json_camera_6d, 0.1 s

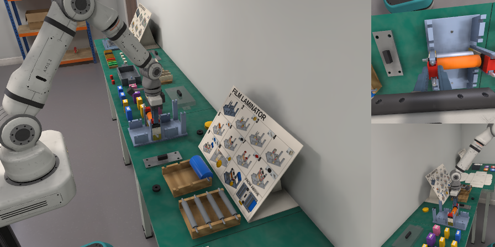R -128 -20 1271, 2 84 55, -33 -51 79, 18. Base. Camera 789, -3 -84 -55
{"arm": {"position": [-0.128, -0.020, 1.271], "rotation": [-0.945, 0.195, -0.264, -0.328, -0.512, 0.794], "gripper": 0.018}, "base": [0.000, 0.000, 0.000]}

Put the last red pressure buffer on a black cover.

{"arm": {"position": [-0.128, -0.014, 1.275], "rotation": [-0.945, 0.195, -0.264, -0.328, -0.512, 0.794], "gripper": 0.010}, "base": [0.000, 0.000, 0.000]}
